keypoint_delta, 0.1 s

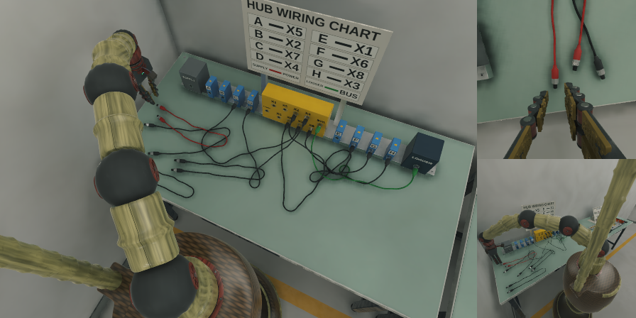R -444 997 809, 0 100 0, -55 0 -84, 28. Base. Camera 1923, -8 89 45, 100 9 0

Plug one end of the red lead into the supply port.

R510510494500500500499501501 B500500500
